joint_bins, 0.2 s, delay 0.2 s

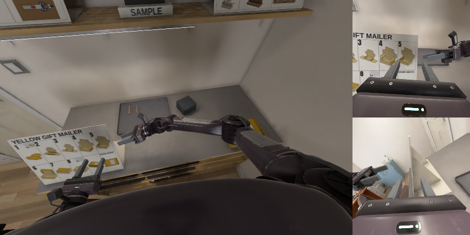R joints 52 11 -89 68 -18 31 -109, 429 232 980, -15 97 -19, 88 4 -48, 50. L joints -6 86 -92 130 84 -1 -135, 314 319 1028, 97 -6 -23, -6 -100 0, 60. Torso joints 850. Base. Head -9 54. Camera 126 -9 1551, 57 -9 -81, -15 -99 0

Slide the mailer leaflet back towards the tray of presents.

127 112 126 112 130 128 128 93 128 128 128 128 128 128 127 140 128 128 128 128 128 128
